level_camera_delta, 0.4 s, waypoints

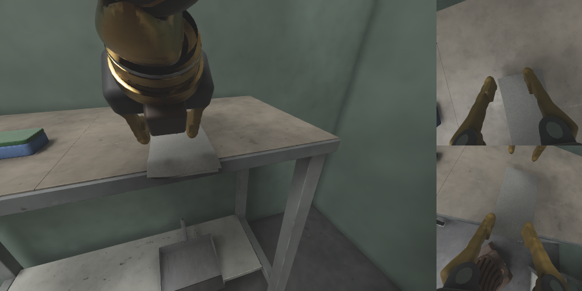R -73 98 242, -21 71 67, 96 0 29, 52. L -135 99 452, -13 91 40, 96 0 30, 52. Camera 1020, 0 46 89, 100 1 0

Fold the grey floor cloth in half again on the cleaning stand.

R500498501500500500500 L500498501500500500500
